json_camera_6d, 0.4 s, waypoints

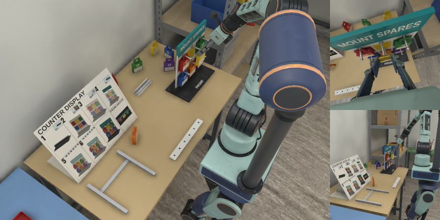R 187 -291 1433, -41 32 85, 56 -65 51, 39. Base. Camera 2018, 0 -62 -79
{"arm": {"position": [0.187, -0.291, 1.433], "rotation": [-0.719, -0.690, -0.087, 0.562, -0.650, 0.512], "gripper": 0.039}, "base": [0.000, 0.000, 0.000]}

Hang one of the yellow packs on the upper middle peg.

{"arm": {"position": [0.164, -0.304, 1.442], "rotation": [-0.718, -0.691, -0.089, 0.563, -0.651, 0.510], "gripper": 0.032}, "base": [0.000, 0.000, 0.000]}
